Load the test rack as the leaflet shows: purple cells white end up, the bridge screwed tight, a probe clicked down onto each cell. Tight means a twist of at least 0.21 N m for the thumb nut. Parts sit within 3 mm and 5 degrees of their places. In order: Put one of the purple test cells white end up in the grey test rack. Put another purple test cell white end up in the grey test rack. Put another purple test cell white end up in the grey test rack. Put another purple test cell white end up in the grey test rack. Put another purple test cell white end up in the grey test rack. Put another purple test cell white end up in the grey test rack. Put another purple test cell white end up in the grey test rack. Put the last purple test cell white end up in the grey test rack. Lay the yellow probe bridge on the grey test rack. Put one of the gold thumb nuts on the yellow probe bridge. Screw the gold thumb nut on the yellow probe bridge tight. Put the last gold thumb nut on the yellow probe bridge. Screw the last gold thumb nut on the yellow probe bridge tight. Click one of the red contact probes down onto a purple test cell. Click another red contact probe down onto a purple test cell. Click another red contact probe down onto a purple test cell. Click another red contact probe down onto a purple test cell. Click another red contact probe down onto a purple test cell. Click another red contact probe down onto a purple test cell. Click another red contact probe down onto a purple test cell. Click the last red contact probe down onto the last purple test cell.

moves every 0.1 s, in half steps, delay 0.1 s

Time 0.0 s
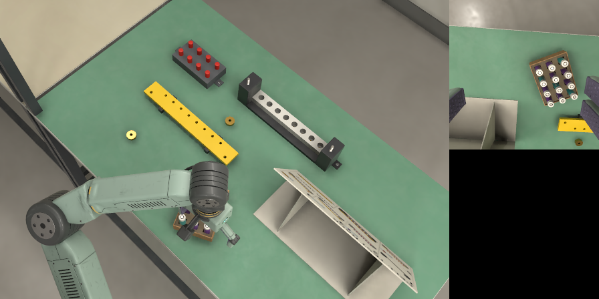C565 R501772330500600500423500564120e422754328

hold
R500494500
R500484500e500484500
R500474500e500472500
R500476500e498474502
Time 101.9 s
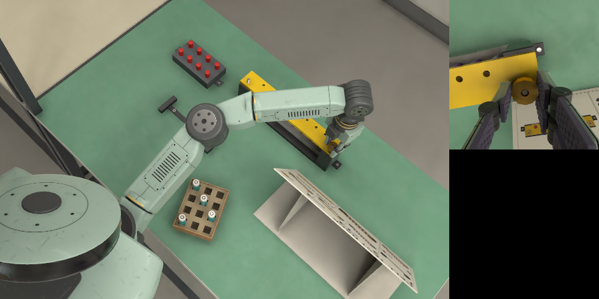C565 R587810401500600500539500408027e500769392

R500502500500614500500
R500502500500614500500
R500502500500614500500
R500502500498614500500
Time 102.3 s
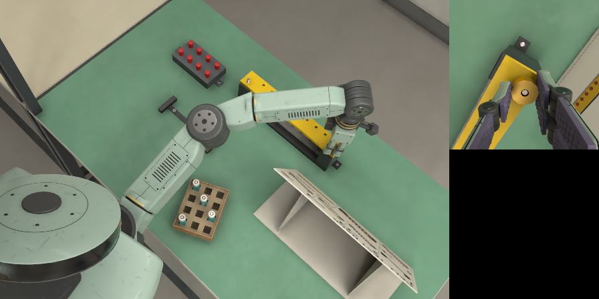C565 R588810401500600500458500409027e500771392

R500502500498612500500
R500502500500612500500
R498502500500612500500
R498502500500614500500
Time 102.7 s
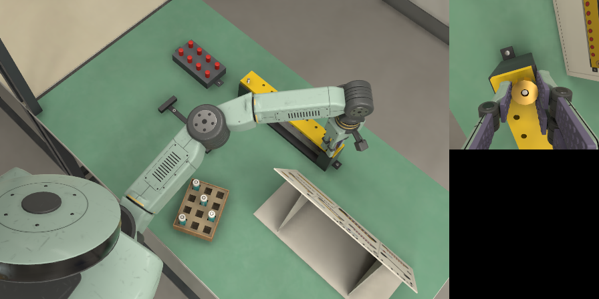C565 R588810401500600500405500470027e500772393

R498502500500612502500
R498502500500614502500
R498502500500612500500
R498502500500612500500
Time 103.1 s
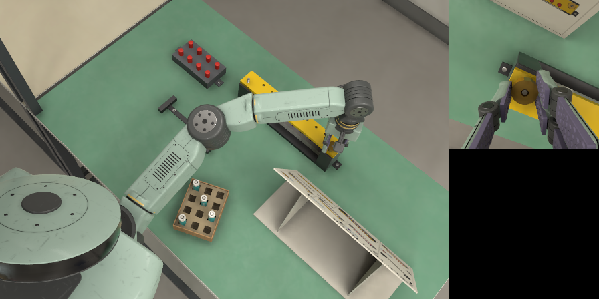C565 R588810401500600500414500551027e501773393

R498502500500608500500
R498502500500592500500
R498502500500572500500
R500502500500540500500
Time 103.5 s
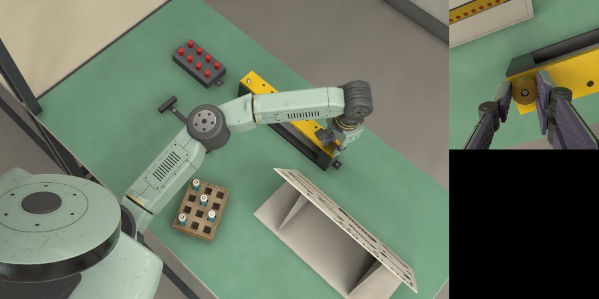C565 R587810400500600500465500594027e501773393

hold
R500502500500502500500
hold
R500502500500492500510
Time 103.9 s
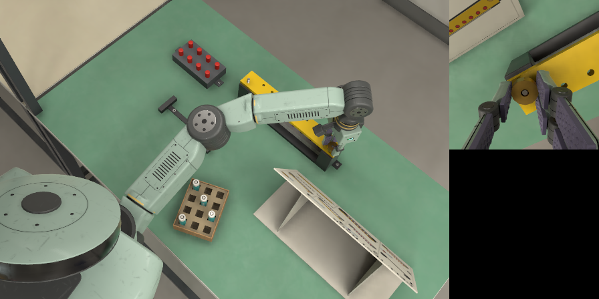C565 R587810400500600500472500596027e501773393

R500502500500458500508
R500502500500420500500
R500498500500398500500
R500498500500390500500
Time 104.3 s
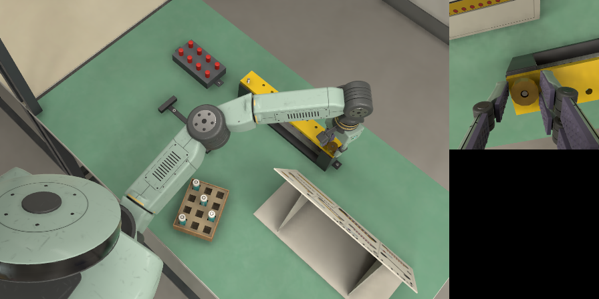C565 R587810401500600500429500571035e500773393

R500500500500388500500
R500500500500388500500
R500498502500388500500
R500498502500390500500
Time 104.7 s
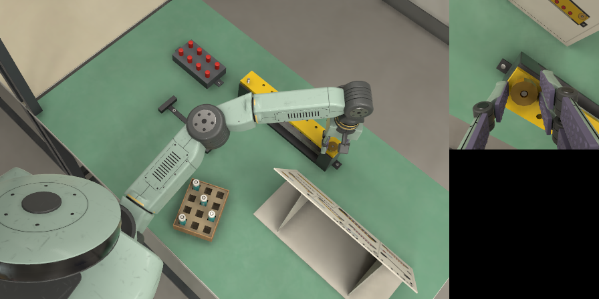C565 R587810401500600500400500495035e500772393

R500500500500388500500
R500500500500388500500
R500500500500388500500e502500500
R500500500500390500500
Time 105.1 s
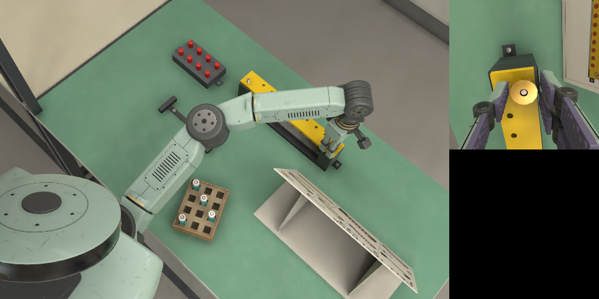C565 R587810401500600500436500423035e500771392

R500500500500388500500
R500500500500386500500
R500500500500386500500
R500500500500388500500
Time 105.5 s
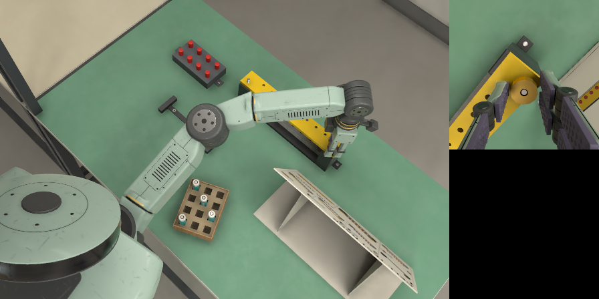C565 R587810401500600500515500401035e500770392

R500500500500388500500
R498500500500386500500
R498498500500390500500
R500500500500390500500
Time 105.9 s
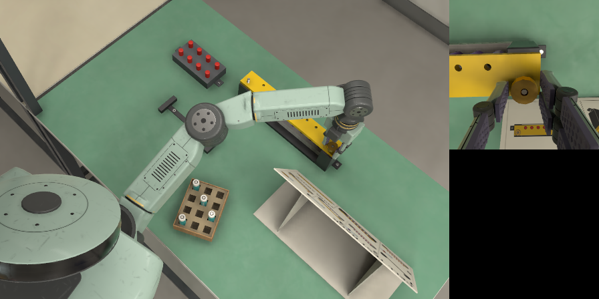C565 R587810401500600500583500444035e499768392

R500500500500386500500
R500500500500386500500
R500498502500386500500
R500500500500388500500
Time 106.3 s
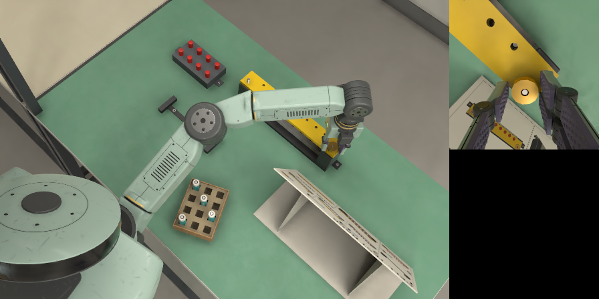C565 R587810401500600500597500525035e499766392

R500500500500390500500
R500500500500390500500
R500498500500394500500
R500500500500404500500
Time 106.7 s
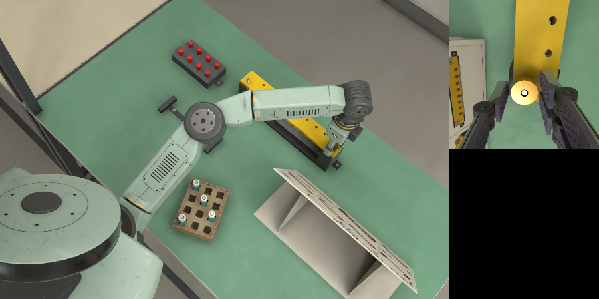C565 R587810401500600501549499587035e499764391

R500500498498440500500
R500500500500478500500
R500500500500496500500
R500500500
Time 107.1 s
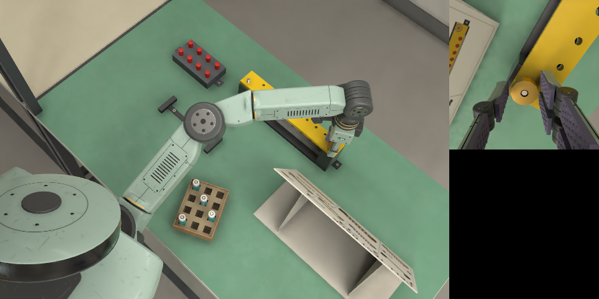C565 R587810401500600500523500597035e499764391

R500500500500508500465
R500500500500542500500
R500500500500580500500
R500500502500604500500
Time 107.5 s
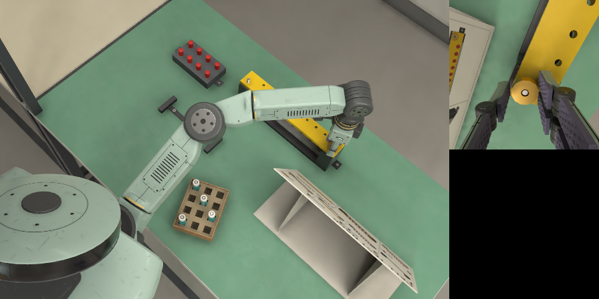C565 R587810401500600500552500586028e499765391

R500502500500610500500
R500502500500612500500
R500502500500612500500
R500502500500614500500
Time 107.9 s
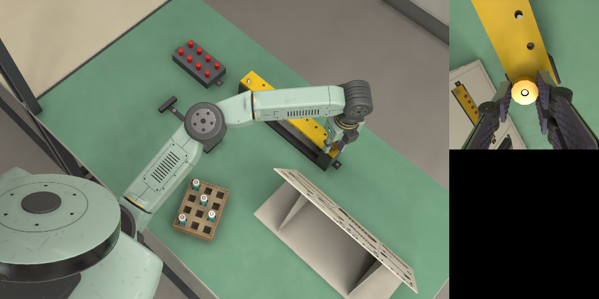C565 R587810401500600500598500521027e499767392

R500502500500614500500
R500502500500614500500
R500502500500612500500
R500502500500610500500
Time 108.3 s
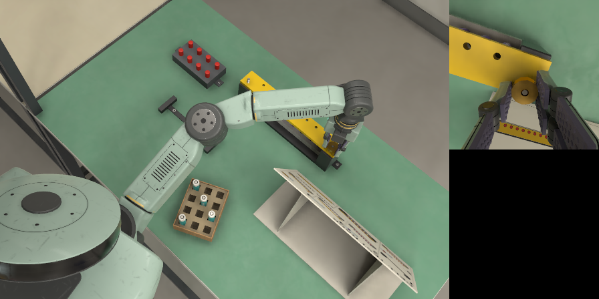C565 R587810401500600500581500441027e499768392

R500502500500612500500
R500502500500612500500
R500502500500612500500
R500502498500612500500
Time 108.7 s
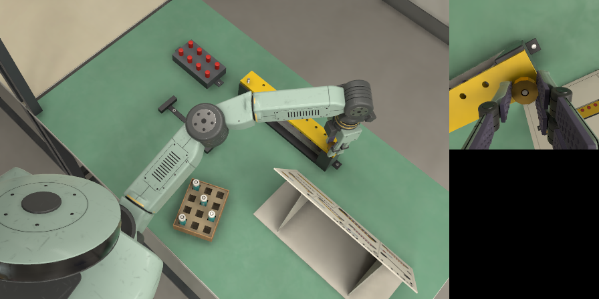C565 R588810401500600500509500400027e500770392

R500502498500610500500
R500502500500612500500
R498502500500612500500
R498502500500612500500
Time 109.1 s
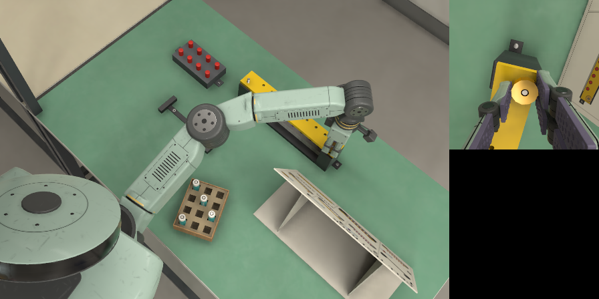C565 R588810401500600500433500426027e500771393

R498504500500610500500
R500504500500612500500
R500504500500612500500
R500504500500612500500
